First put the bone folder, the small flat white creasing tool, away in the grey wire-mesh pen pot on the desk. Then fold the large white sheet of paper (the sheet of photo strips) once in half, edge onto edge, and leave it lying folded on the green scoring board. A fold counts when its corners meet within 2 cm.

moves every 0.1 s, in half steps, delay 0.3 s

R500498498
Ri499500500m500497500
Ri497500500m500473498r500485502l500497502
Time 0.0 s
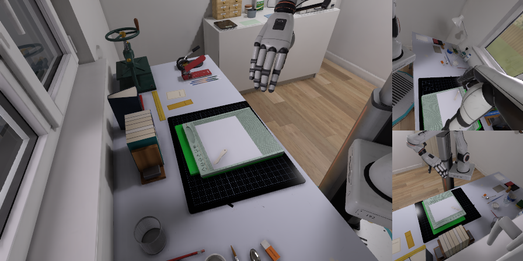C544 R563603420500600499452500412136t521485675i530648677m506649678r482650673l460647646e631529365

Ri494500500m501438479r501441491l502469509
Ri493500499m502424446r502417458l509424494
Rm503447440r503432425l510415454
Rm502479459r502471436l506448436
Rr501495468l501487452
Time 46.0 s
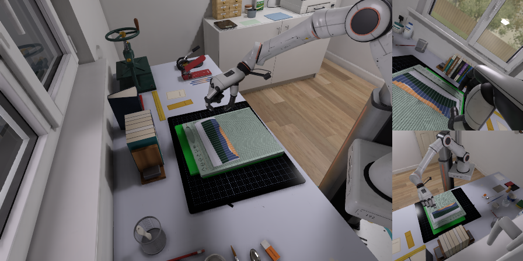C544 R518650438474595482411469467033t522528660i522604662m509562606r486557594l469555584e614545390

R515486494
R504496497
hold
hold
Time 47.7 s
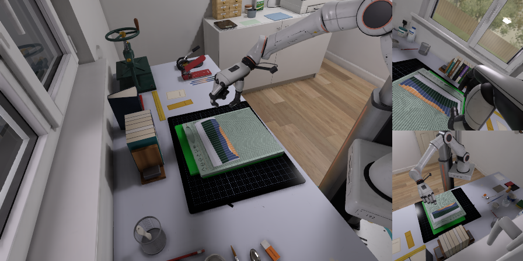C544 R516651439476595480411470466034t522528660i522604662m509562606r486557594l469555584e611550393

R448562516
R465552508
R482540502501502504500
R492536499
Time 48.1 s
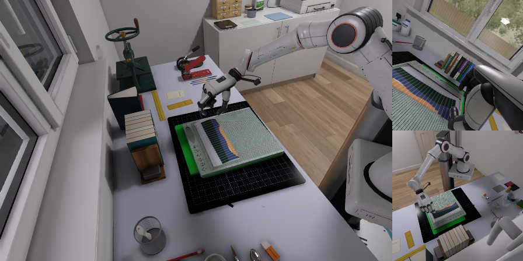C544 R505664443473594479412467466034t522528660i522604662m509562606r486557594l469555584e604560399

R494532497
R497520496502500502500
hold
R502502498
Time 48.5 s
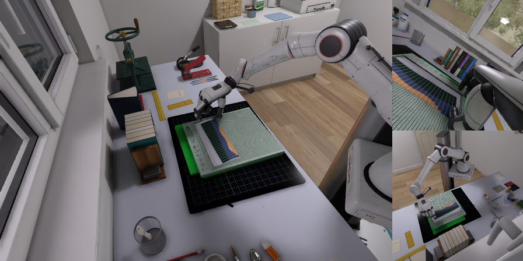C544 R500674444471594479412466467033t522528660i522604662m509562606r486557594l469555584e599569403

hold
hold
R504476499
R510450499
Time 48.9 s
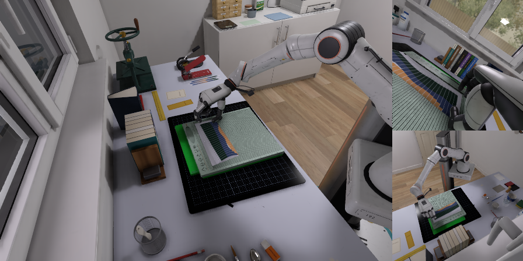C544 R500674444471593480412465467032t522530660i522604662m509562606r486557594l469555584e599569403

R525428495502500500500
R542426487501500496500
R557424481501500494500
R569426477501500494500
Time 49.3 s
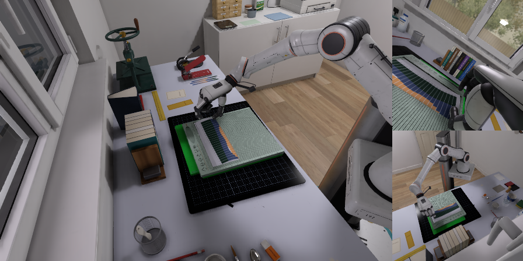C544 R502668444471593480412465467033t522529660i522604662m509562606r486557594l469555584e601566402

R576426475501498494500
R573428477501498492500
R561440480
R544458483499498494500
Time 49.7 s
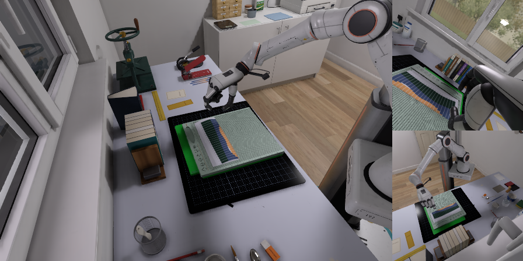C544 R517650440473595482411468467033t522529660i522604662m509562606r486557594l469555584e612548392

R523480491
hold
R500500498
hold
